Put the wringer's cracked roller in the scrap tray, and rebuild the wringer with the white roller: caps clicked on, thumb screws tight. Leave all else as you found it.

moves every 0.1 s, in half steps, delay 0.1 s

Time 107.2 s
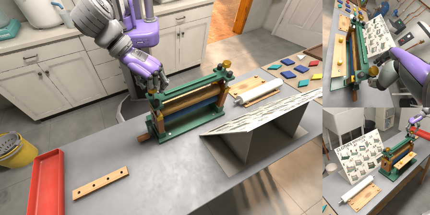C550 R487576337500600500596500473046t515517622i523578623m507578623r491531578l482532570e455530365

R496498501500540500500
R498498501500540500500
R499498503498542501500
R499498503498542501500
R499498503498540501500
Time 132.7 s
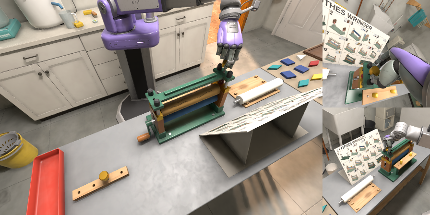C550 R556579369500600500498500400024t513527621i524565623m506567623r492528564l483531557e532533411

R494496502501460497500t501521493i499491498m501486495
R494496500501460497500t501520493
R496498500502460499500m500487495
R496498500500460500500t501519494i498492498
R496498500500458500500
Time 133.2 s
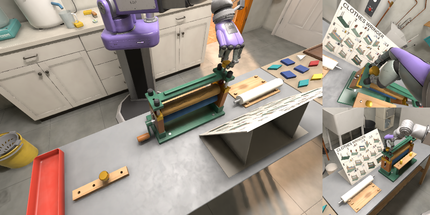C550 R555579369500600500534500406024t513527621i525565623m507567623r492528564l483531557e523533409

R496498500500458500500m500488496
R496498500502460499500t502519494
R496496501502460499500t502520493m500488495
R496496501502460499500
R496498501502458499500
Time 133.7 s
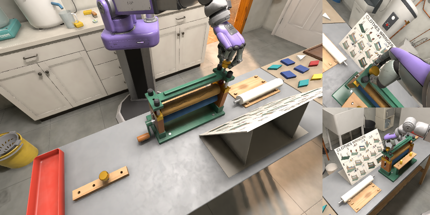C550 R555579369499600500565500424024t514527622i524565623m506567623r492528564l483531557e516533404

R496496501501458497500t502521492i498490497m499487495
R496496501500460500500t502522492
R496496501500460500500t502523491m500486494
R498496501500458500500t502525490i498488497m500485494
R498496501502458499500t502527489i498487496m500484493
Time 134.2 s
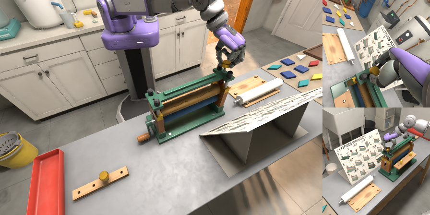C550 R555579369499600500588500453024t515527622i524565622m506567623r492528564l483531557e512533397

R496496501502458499500t502528489i498486496
R496496501502460499500t502527489
R496496501500460500500t502524491i498489497m500486494
R498496501500458500500m500485494l501500500
R498496501500458500500t502525490i497488497
